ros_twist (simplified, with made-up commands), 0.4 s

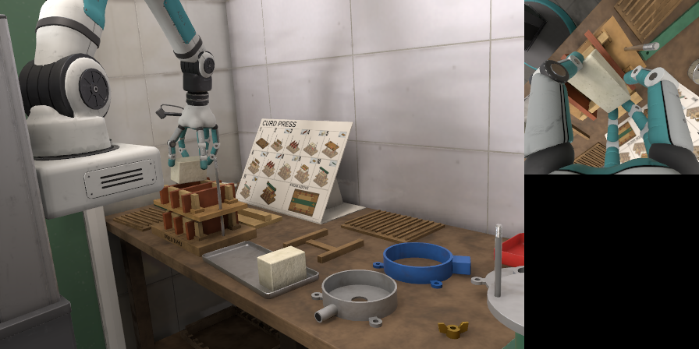R 472 247 211, -3 17 -98, 99 -15 -5, 71, tips 0 -74 149, 41 -13 147, 12 24 151, -15 26 151, -112 -36 129. Base. Camera -241 -822 423, 65 73 -21, 73 -67 -9

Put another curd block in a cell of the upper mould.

twist: {linear: {x: -0.002, y: 0.000, z: -0.019}, angular: {x: -0.01, y: -0.02, z: -0.02}}
gripper: {position: 0.056}
thumb: {thumb_x: 0.000, thumb_y: 0.000, thumb_z: 0.000}
index: {index_x: 0.000, index_y: 0.000, index_z: 0.000}
middle: {middle_x: 0.000, middle_y: 0.000, middle_z: 0.000}
ring: {ring_x: 0.000, ring_y: 0.000, ring_z: 0.000}
little: {little_x: 0.000, little_y: 0.000, little_z: 0.000}
cmd_vel: {linear: {x: 0.000, y: 0.000}, angular: {z: 0.000}}
